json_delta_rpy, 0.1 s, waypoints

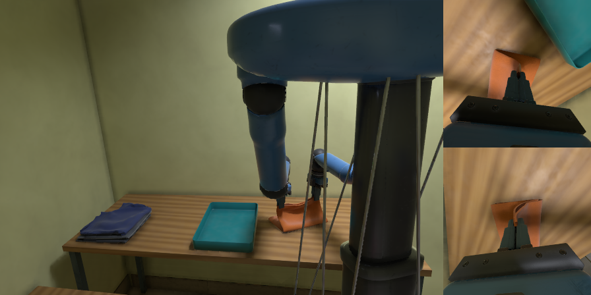R 552 -200 114, 8 3 -100, -97 -23 -8, 7. L 524 -2 117, 9 1 -100, 97 23 9, 5. Base. Camera -632 461 746, 95 -16 -25, -18 -98 -7

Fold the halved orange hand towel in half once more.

{"right": {"position": {"x": 20.6, "y": 1.3, "z": -25.0}, "rotation": {"roll": -0.1, "pitch": 2.1, "yaw": 0.0}, "grip": 0.01}, "left": {"position": {"x": 20.6, "y": 1.3, "z": -25.0}, "rotation": {"roll": -0.7, "pitch": 2.7, "yaw": 0.0}, "grip": 0.00}, "base": {"forward": 0.7, "left": 0.2, "turn_left": 0.0}}
